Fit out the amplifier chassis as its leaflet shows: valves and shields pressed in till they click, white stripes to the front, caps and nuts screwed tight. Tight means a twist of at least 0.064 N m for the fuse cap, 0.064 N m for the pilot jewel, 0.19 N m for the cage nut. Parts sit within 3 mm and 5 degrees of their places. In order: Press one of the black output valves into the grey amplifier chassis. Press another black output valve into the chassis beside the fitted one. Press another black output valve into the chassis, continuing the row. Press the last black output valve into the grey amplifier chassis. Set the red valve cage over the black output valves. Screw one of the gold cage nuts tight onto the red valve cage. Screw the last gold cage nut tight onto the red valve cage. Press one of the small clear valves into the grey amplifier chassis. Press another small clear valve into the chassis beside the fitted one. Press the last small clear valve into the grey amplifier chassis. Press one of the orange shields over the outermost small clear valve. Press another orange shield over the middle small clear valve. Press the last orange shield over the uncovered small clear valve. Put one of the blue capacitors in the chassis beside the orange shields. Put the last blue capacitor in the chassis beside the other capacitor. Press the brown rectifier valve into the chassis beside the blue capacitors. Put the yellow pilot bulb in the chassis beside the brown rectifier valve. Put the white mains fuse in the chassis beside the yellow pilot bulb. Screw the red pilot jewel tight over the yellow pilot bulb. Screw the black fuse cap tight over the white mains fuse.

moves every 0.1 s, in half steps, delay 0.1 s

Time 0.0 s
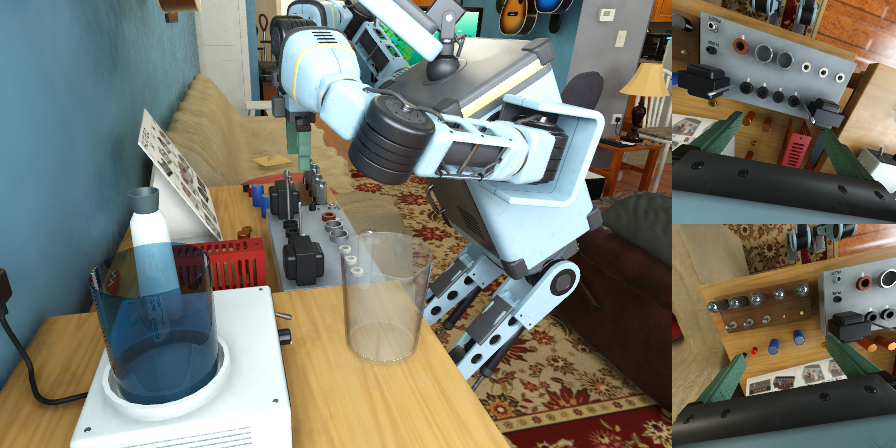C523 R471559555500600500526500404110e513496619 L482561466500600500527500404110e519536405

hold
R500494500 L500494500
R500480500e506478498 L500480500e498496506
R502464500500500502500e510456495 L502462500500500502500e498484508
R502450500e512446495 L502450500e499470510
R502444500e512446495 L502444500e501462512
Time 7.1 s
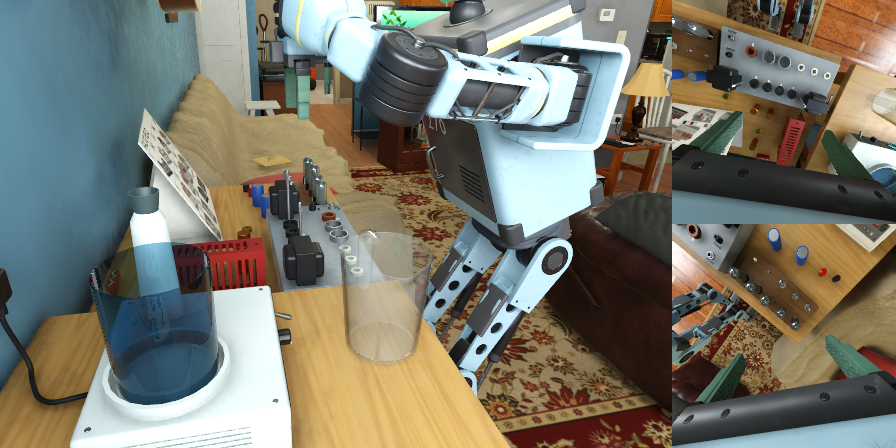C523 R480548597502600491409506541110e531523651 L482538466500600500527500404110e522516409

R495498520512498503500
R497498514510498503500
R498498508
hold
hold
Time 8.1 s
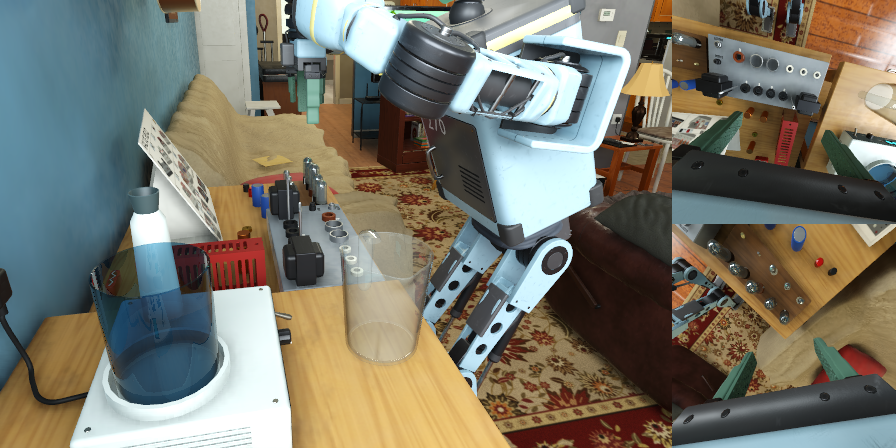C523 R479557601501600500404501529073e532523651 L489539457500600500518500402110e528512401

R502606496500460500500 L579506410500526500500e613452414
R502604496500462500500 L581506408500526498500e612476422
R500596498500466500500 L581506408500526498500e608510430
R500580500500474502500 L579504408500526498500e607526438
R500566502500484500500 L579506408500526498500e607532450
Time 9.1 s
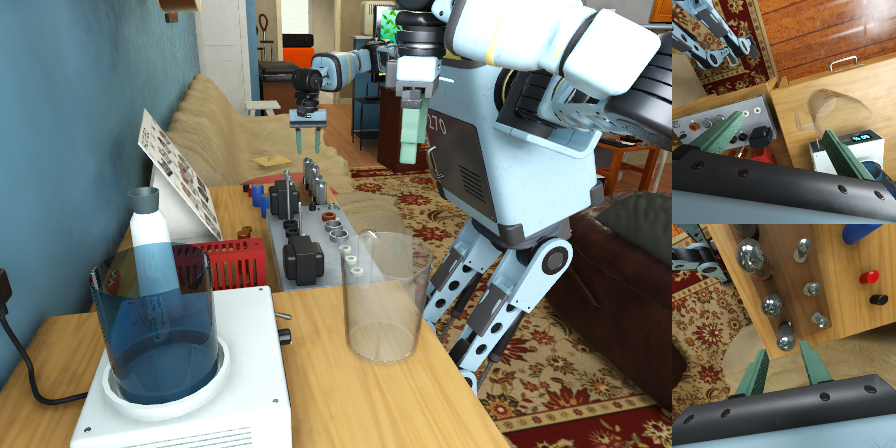C523 R479593601501600500400501490044e535524652 L530542411499600500471500404110e586515369

L524504471500508500500
L513502487
hold
hold
L498500500
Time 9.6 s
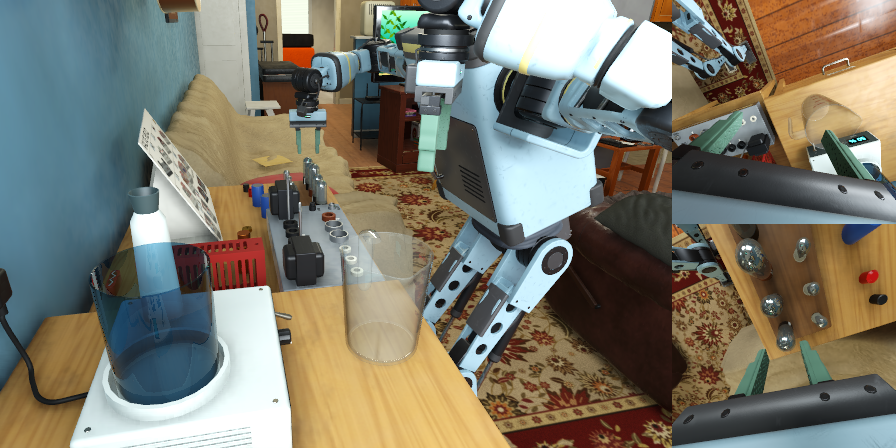C523 R479593601501600500400501490044e535524652 L534542406499600500466500406110e595518368

hold
hold
R498520500
R496542500
R496558500
R498562500
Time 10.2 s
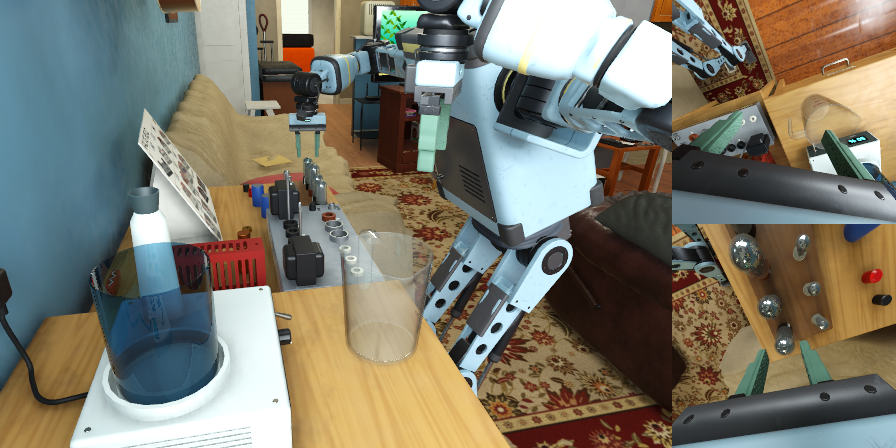C523 R478597601501600500400501491044e534525652 L534542406499600500466500406110e595517368

R500552500
R500534500
R500516500
R500506500
hold
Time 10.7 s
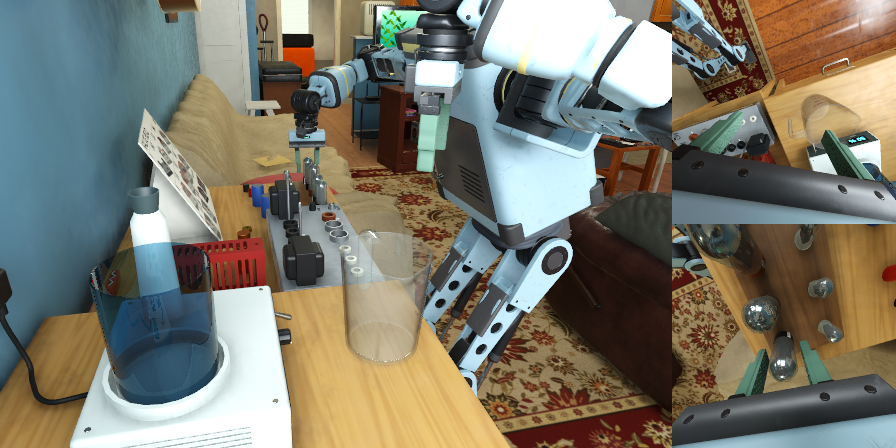C523 R478609601501600500400501491044e531529651 L534542406499600500466500406110e595517368

hold
R500500500500500502482
hold
R502500500
hold
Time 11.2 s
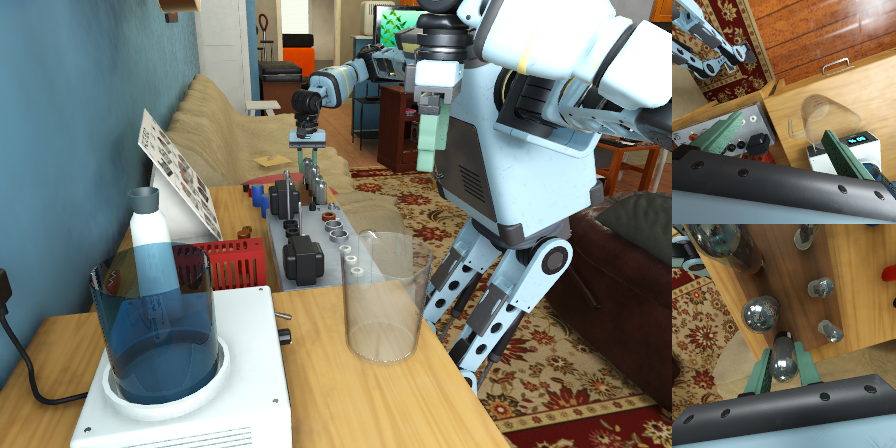C523 R478609601500600500400500491030e531529651 L534542406499600500466500406110e595517368

hold
R500500500500500500494
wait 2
R500480500
R502456502
R500426500
R500402498
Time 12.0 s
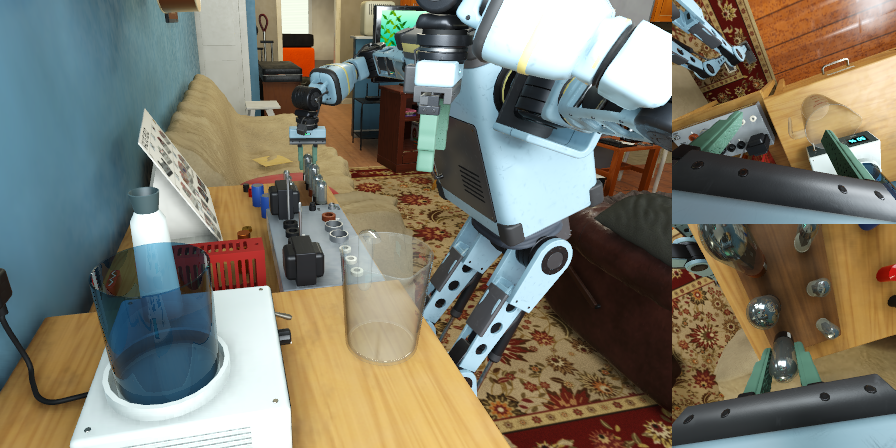C523 R478605601500600500400500491029e533527652 L534542406499600500466500406110e595517368

R498386494500496498500
R497384484500492498500
R499400452500476498500
R502422418500460498500
R504452394500448500500
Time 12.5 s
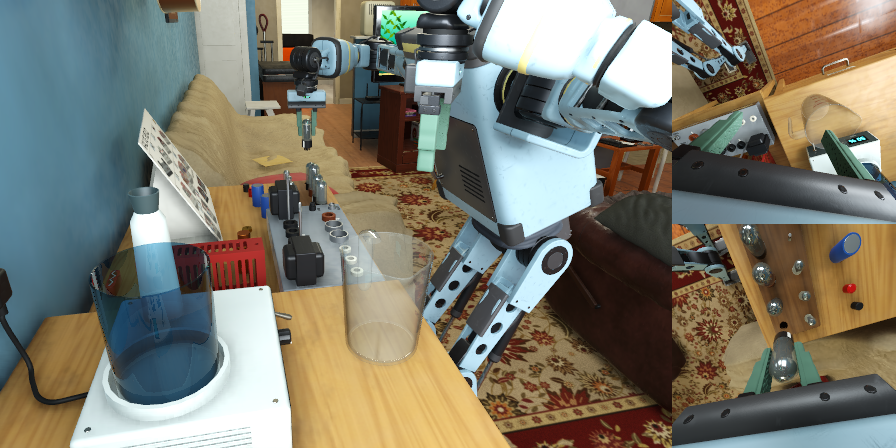C523 R478576596500600500402500482029e532525651 L534542406499600500466500406110e595517368

R502474380500442500500e391554438
R503486374500438500500e386548422
R503488372498438500500e392524414
R503490372498438500500e403494411
R503488376500440500500e413466409
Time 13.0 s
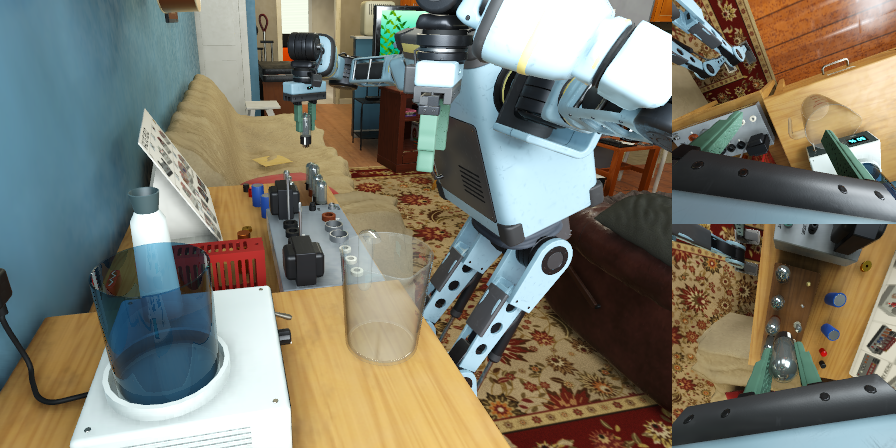C523 R479568565500600500425500434029e504537634 L534542406499600500466500406110e595518368

R505488376500440500500e421450404
R505490376498440500500e431460400
R505488376498438500500e440462389
R507486376498438500500e450466385 L500498500
R503488376500440500500e460478380
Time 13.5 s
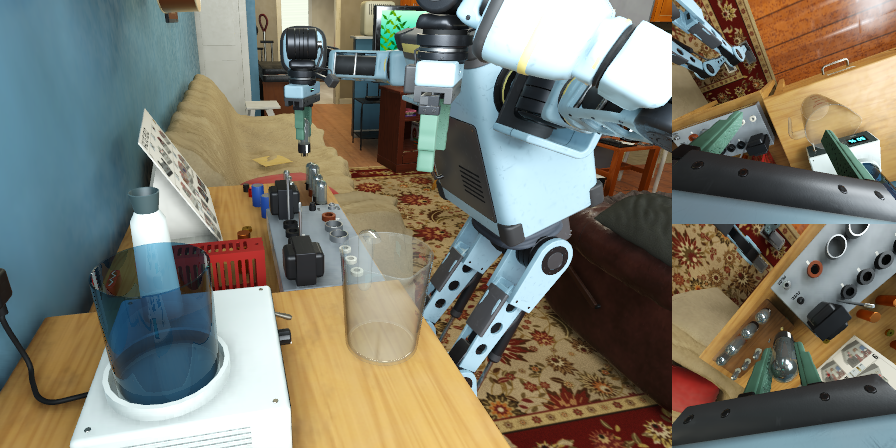C523 R480565531500600500472500404029e484527607 L534542406499600500466500406110e595518368

R499488376498440500500e470488378
R500490378498440500500
R504490378498440500500e490480381
R505486376498440500500e502464382
R502488378498440502500e512470382
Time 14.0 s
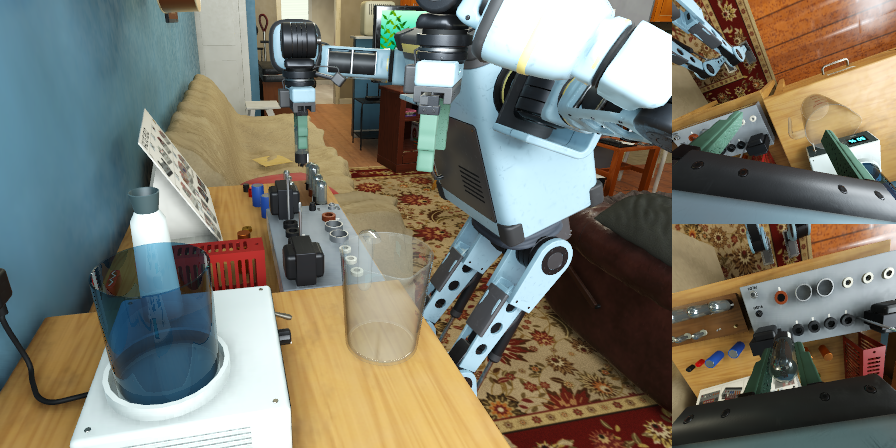C523 R481562498500600500529500404029e477521574 L534542406499600500466500406110e594518368

R500490378498440502500
R500496380498440500500
R502516392498446500500
R503538412498458502500
R501556444498472502500
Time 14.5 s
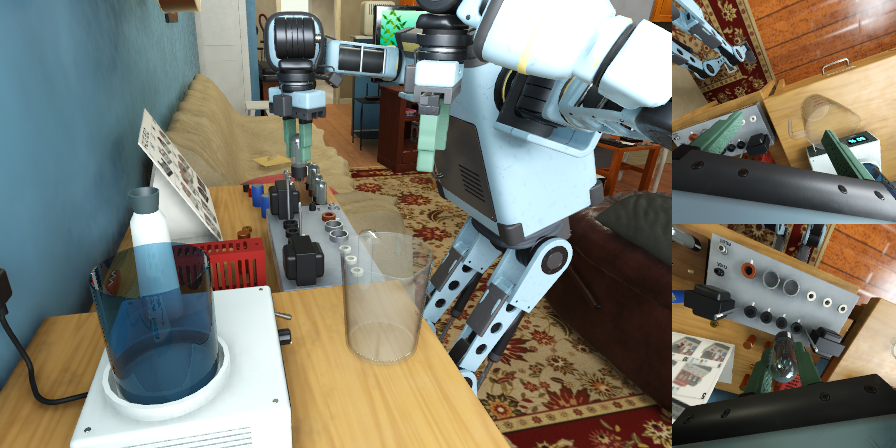C523 R482561466500600500575500434029e483517542 L534542406499600500466500406110e595517368

R497568472498486500500
R499574490
R498572498500500500500
R500568500
R500566500
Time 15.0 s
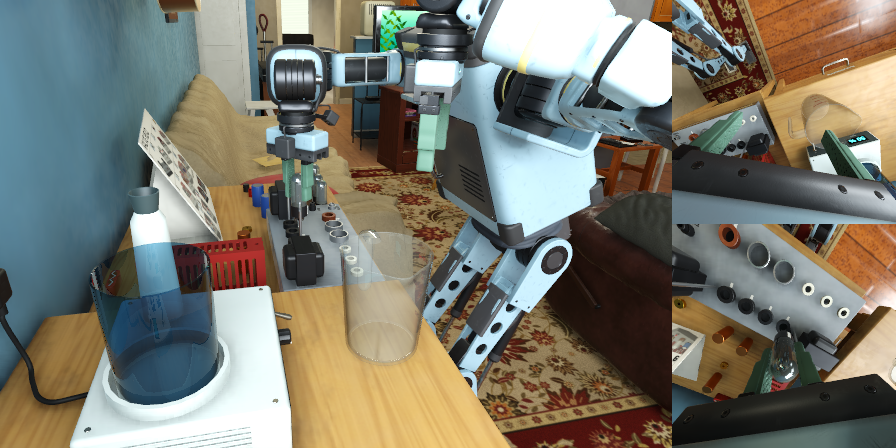C523 R482579458500600500583500445029e486526535 L534542406499600500466500406110e595517368

R500554502
R500538502
R500518502
R500506500
R500500500
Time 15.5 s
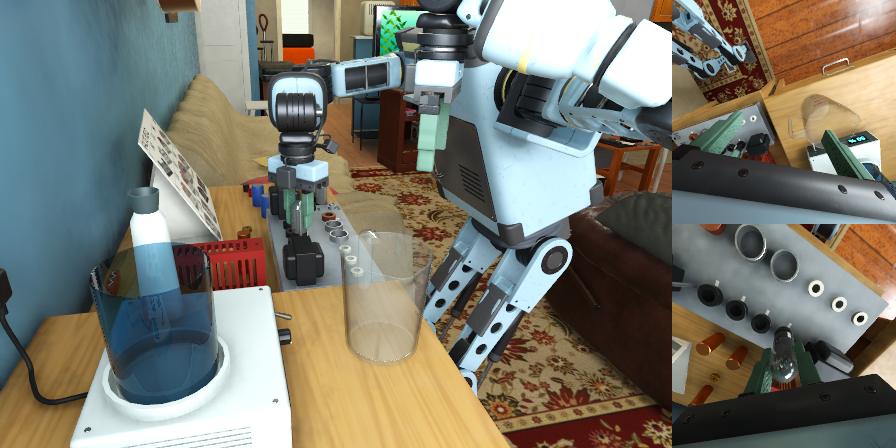C523 R482591458500600500583500444029e486533535 L534542406499600500466500406110e595517368

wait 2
R498502500
R498506500500498500500
R500508498
R500508498
R500510498
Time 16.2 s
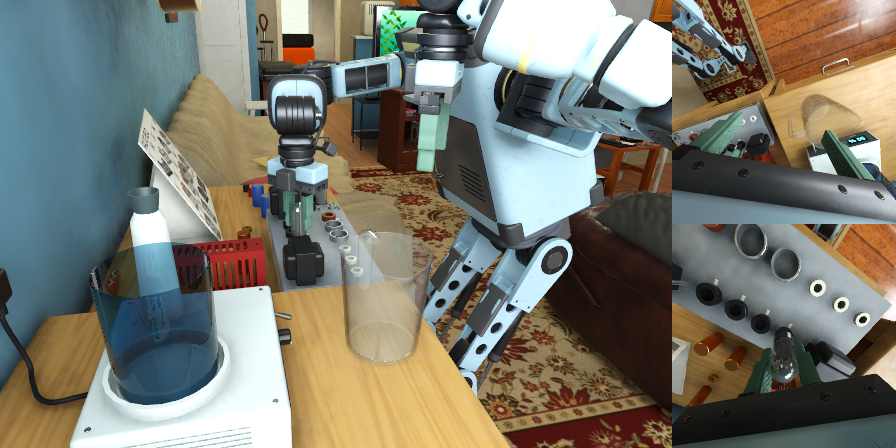C523 R482592458500600500584500445029e486534535 L534542406499600500466500406110e595517368

R500514500
R500510500
hold
hold
R500508500
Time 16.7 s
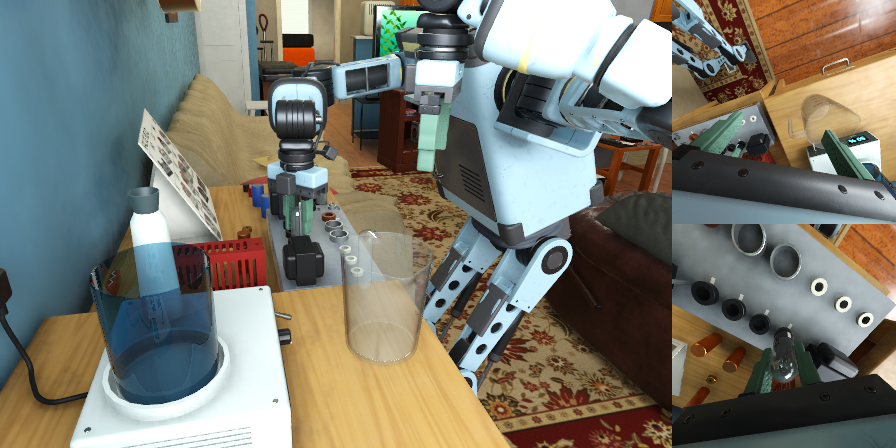C523 R482594458500600500584500445029e487534535 L534542406499600500466500406110e595517368

R500512500
R500518500
R500522500
R500526500
R500526500
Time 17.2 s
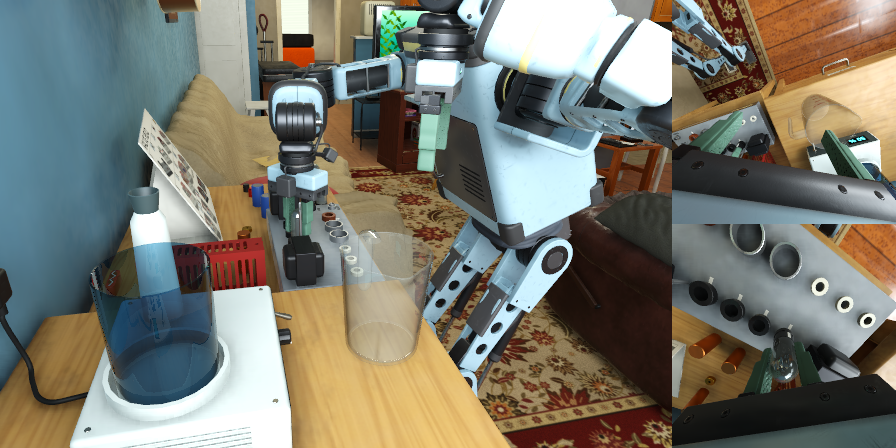C523 R482596458500600500584500445029e487535534 L534542406499600500466500406110e595517368

hold
hold
R500514500
R500506502
R502500502
R502496502
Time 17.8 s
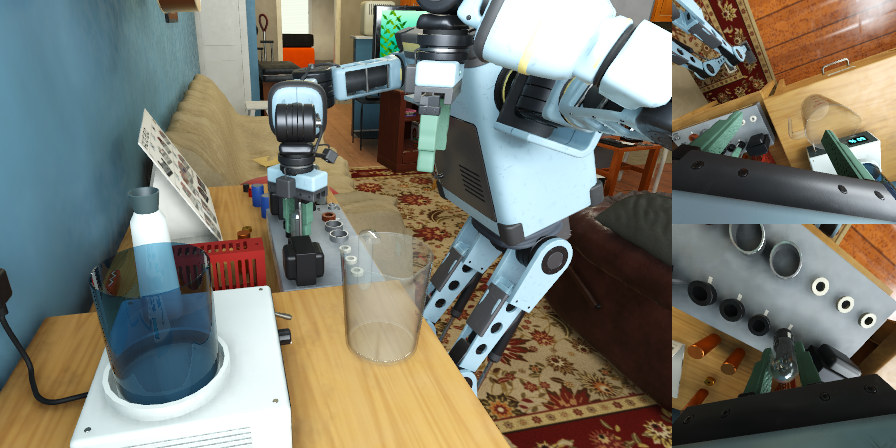C523 R482596458500600500584500445029e487535535 L534542406499600500466500406110e595517368

hold
hold
R502496500500500500515
R502496500500500500512
hold
R500500502
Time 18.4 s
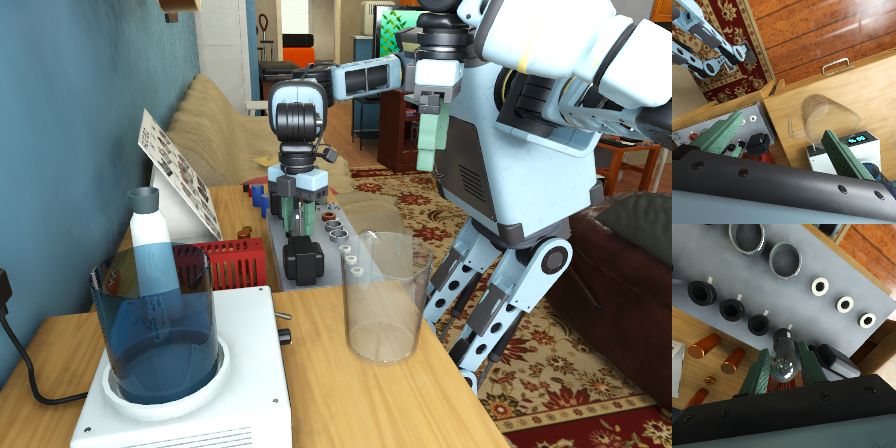C523 R482595458499600499584500445041e486535535 L534542406499600500466500406110e595517368

hold
hold
hold
R500478500
R500452500
R498422502500504500500
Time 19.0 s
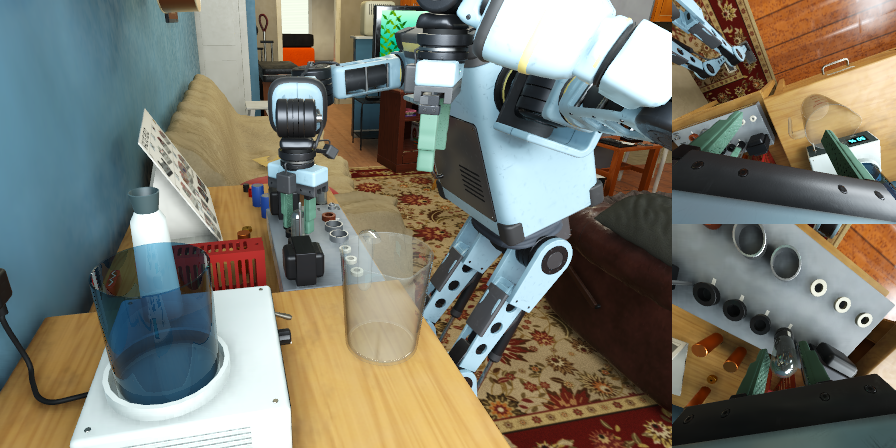C523 R482592458500600500584500445041e486534535 L534542406499600500466500406110e595517368

R497406512502514498500
R498410542502540498500
R500430572500568500500
R501462594500588500500
R503490602500596500500
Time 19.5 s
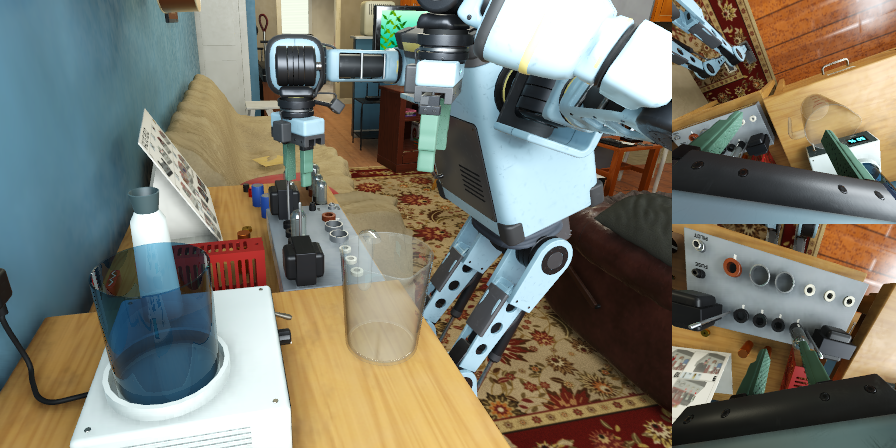C523 R482571469500600500558500418041e482523543 L534542406499600500466500406110e595517368

R501504602500596498500
R503508602500596498500
R503508602502598498500
R503506602502598498500
R501506600500598498500
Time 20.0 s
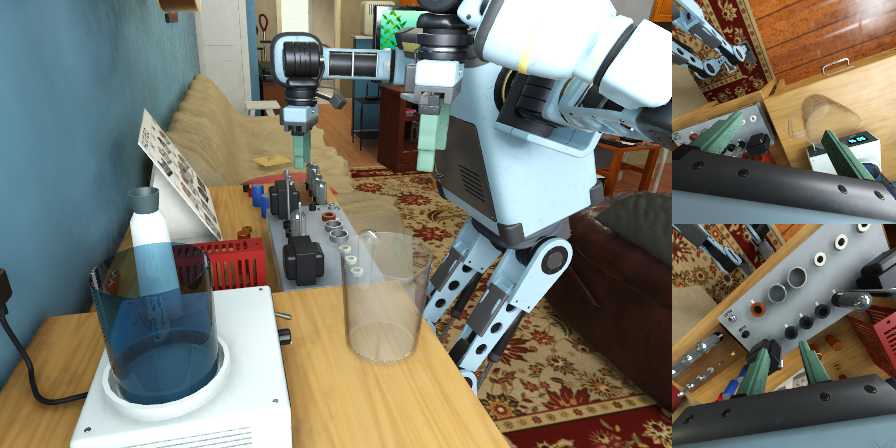C523 R482571496500600500472500404041e477524570 L534542406499600500466500406110e595517368

R499508600500596500500e511498601
R499506602502598500500
R499504600502596498500
R499502600500596498500
R499506602500596500500
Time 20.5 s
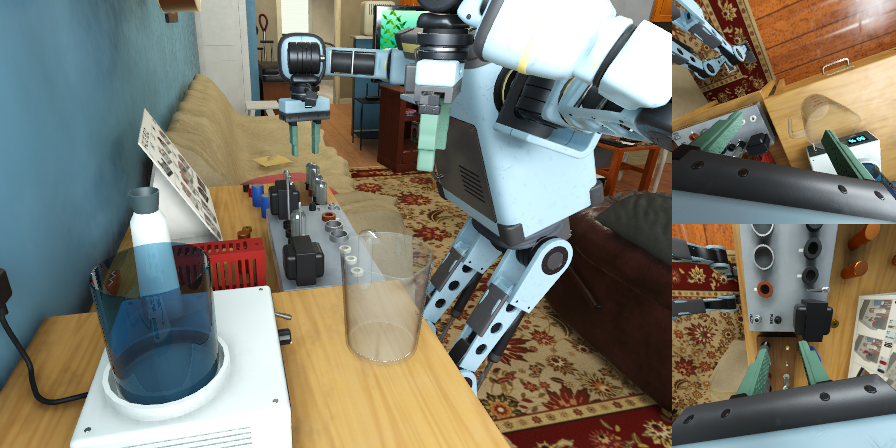C523 R482572523500600500407500463041e480524598 L534542406499600500466500406110e595517368

R499506602500596500500e549498597
R499506598500596498500e553496589
R499504598502598498500e559498587
R501506600502596500500
R501506598502594500500
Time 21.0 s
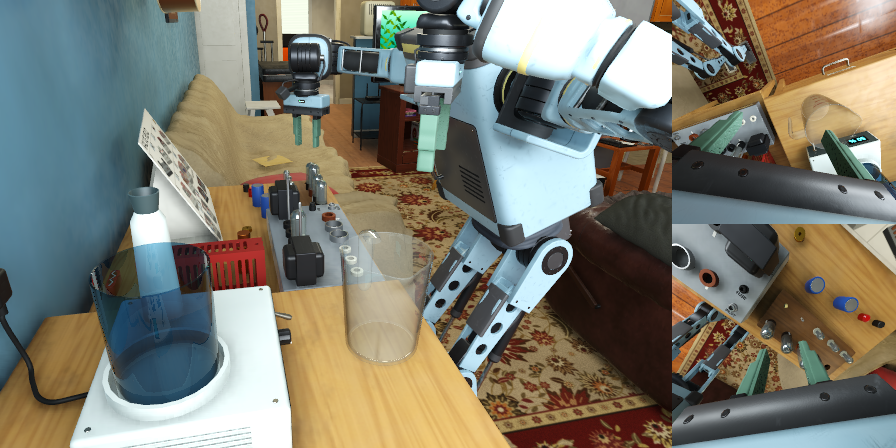C523 R481574551500600500414500551041e494524624 L534542406499600500466500406110e595518368

R499510598500596500500
R497508596500598500500
R497510594500594500500
R497526588502586500500
R500546580502574498500
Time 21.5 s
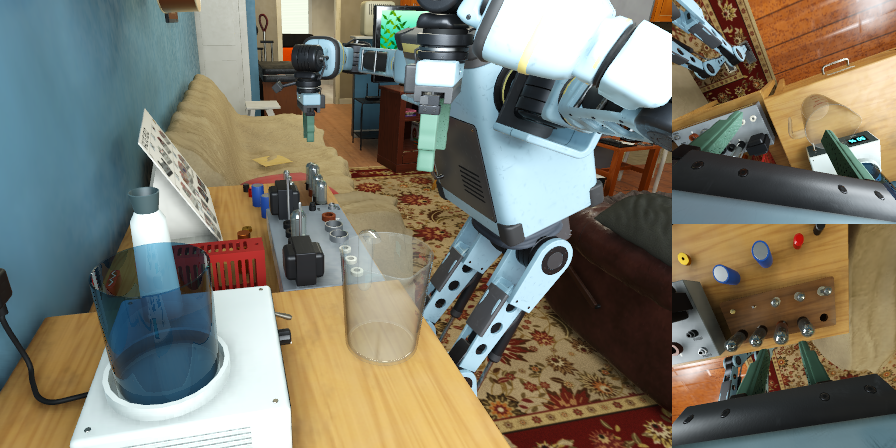C523 R481577577500600499485501599041e516526643 L534542406499600500466500406110e595518368

R503560554500548500500
R503566526500524500500
R502556508
R502540502
R502520500
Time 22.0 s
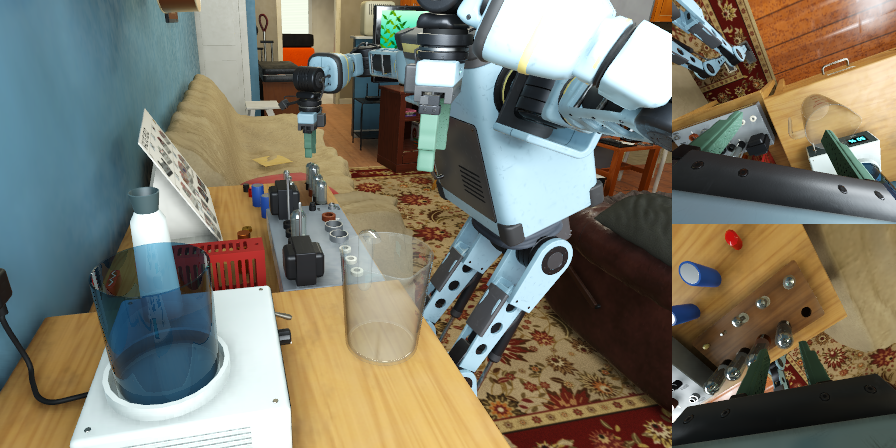C523 R481592587501600500517500599041e526528649 L534542406499600500467500406110e595518368

hold
hold
hold
R498518500500500500506
R498538500
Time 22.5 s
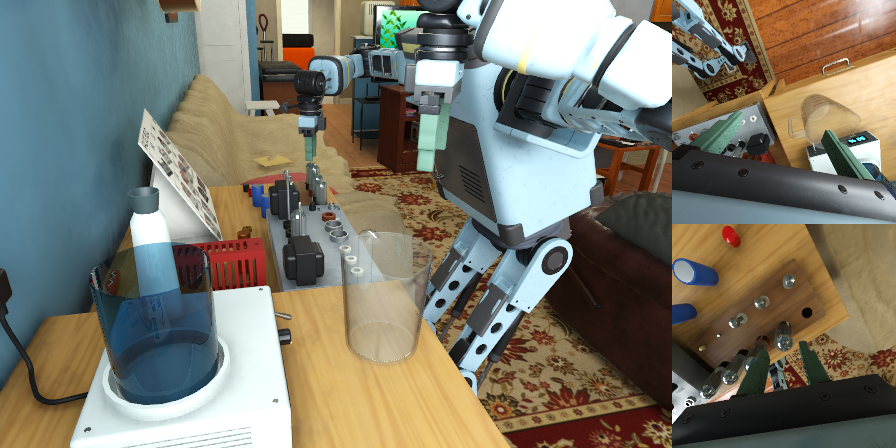C523 R482594587500600500516500599044e526528649 L534542406499600500466500406110e595517368

R498554500500500500497
R498558500
R500550500
R500534500
R500518500
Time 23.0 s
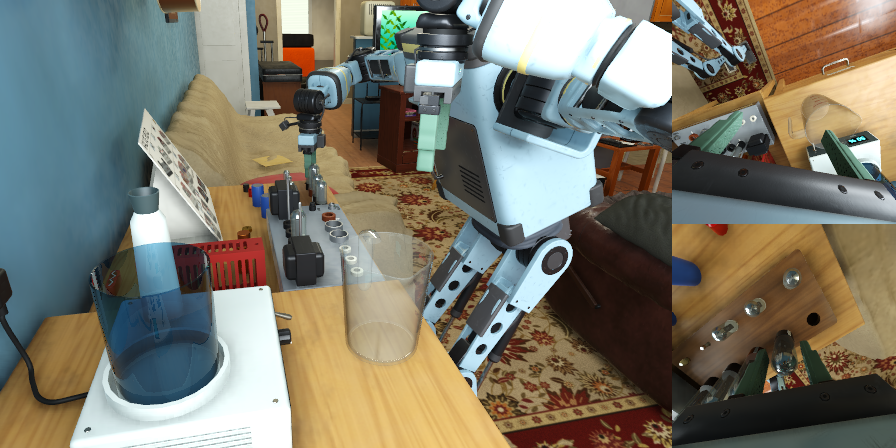C523 R481607587500600500516500599044e524531648 L534542406499600500466500406110e595518368

hold
hold
hold
R500500500500500500481
hold
hold
